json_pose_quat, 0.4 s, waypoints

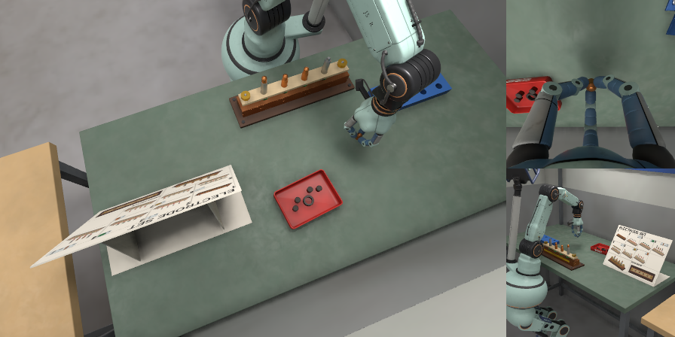R 424 170 107, 1 1 -100, 35 94 1, 10, tips 0 -12 146, 12 7 146, -12 7 146. Base. Camera 670 -168 760, -30 4 -95, 19 98 -2
{"arm": {"position": [0.424, 0.170, 0.107], "rotation": [0.005, 0.177, 0.984, 0.004], "gripper": 0.010, "thumb": [0.000, -0.012, 0.146], "index": [0.012, 0.007, 0.146], "middle": [-0.012, 0.007, 0.146]}, "base": [0.000, 0.000, 0.000]}

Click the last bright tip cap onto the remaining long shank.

{"arm": {"position": [0.334, 0.163, 0.143], "rotation": [0.000, 0.177, 0.984, 0.002], "gripper": 0.000, "thumb": [0.000, 0.001, 0.139], "index": [-0.005, -0.003, 0.135], "middle": [0.004, -0.002, 0.136]}}
